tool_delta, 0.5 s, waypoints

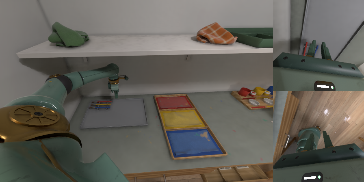R 408 487 -32, 4 100 4, 75 0 -66, 30. L -148 504 568, 0 100 -1, 16 -1 -99, 20. Base. Head 41 39. Camera 629, 0 63 78, 100 0 0

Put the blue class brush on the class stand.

R500500500 L500500500 B489512500
